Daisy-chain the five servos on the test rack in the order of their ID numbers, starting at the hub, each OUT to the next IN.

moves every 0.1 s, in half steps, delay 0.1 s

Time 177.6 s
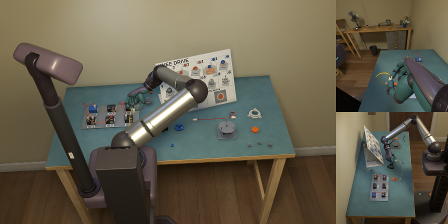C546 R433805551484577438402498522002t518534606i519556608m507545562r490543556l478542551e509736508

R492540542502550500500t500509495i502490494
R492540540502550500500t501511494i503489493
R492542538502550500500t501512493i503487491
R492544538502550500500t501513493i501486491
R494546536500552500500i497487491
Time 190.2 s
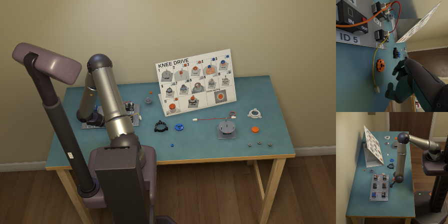C546 R415841540540581456579494561013t518527606i517567608m507544575r490540566l479539559e411720536

R490518469485532489500
R495520480486526493500
R499518490492516496500
R500514496
R500508498498504500500
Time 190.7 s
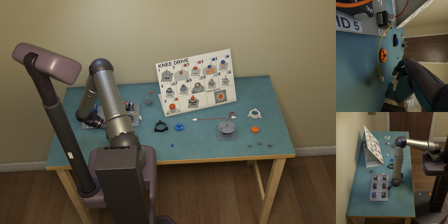C546 R412844534535573441590493544013t518527606i517567608m507544575r490540566l479539559e410729540

hold
R502500498
R502498500500500500500
hold
hold
hold
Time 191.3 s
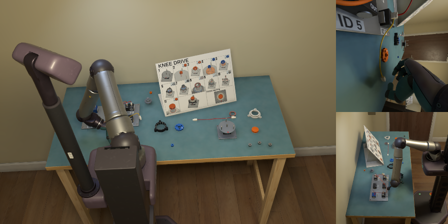C546 R411846534533572439591493541013t518527606i517567608m507544575r490540566l479539559e410731541

hold
hold
R504500498
hold
R506500496
hold
hold
R502498498
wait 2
